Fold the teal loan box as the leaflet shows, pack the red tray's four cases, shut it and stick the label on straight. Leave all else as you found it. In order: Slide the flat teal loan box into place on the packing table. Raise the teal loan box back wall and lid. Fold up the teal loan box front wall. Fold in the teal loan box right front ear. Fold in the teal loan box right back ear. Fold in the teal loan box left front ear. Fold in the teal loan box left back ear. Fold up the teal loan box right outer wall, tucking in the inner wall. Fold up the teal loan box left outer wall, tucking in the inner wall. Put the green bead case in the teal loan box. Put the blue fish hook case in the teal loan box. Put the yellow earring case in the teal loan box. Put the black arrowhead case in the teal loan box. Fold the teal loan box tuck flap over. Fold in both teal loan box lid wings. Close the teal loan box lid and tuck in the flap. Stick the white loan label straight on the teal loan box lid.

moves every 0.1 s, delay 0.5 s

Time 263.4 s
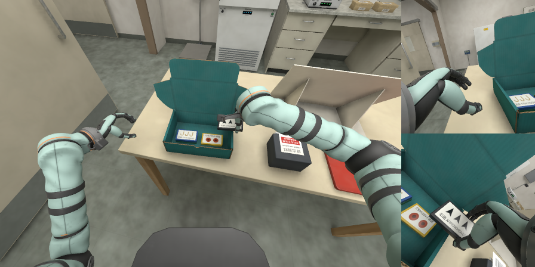C554 R529606338500600500515500599050t512507605i517570605m503571605e591579290 L443603331558574533519527406044t512489604i518432605m503432605e421623237 E500545

R502524499
R501512499
R501506499
Rt501511500i500493500m500497500
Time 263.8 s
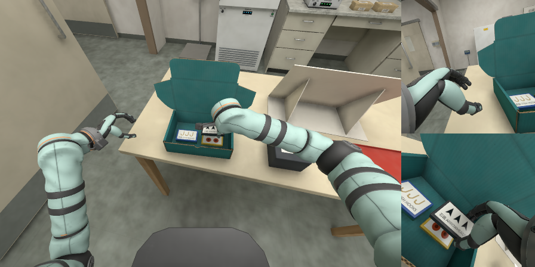C554 R519621339501600500514500599050t512507605i517570605m503571605e585588288 L443603331558574533519527406044t512489604i518432605m503432605e422623237 E500545

R501500499t500501500i500500501m500499500
Rt500499500i500501500m500501500
Rt500499500i500501500m500502500
Rt500498500i500502500m500502500
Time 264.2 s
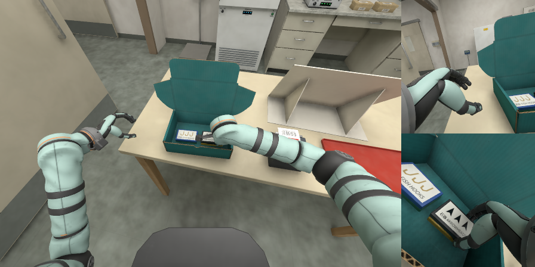C554 R519631339501600500514499599050t512507605i517570605m503571605e585591286 L443603331558574533519527406044t512489604i518432605m503432605e421623237 E500545

Rt500498500i500503500m500503500
Rt500493500i500507500m500507500
Rt500495500m500506500
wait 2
R500490499
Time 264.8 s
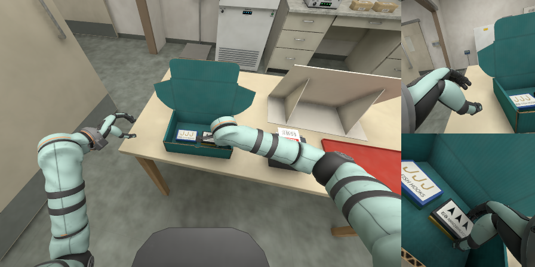C554 R519632339500600500514499599056t512504605i517573606m503573605e585591286 L443603331558574533519527406044t512489604i518432605m503432605e422623237 E500545

R500474499
R501464499t500499500m500501500e501486509
R501461499
R500461499i500501500
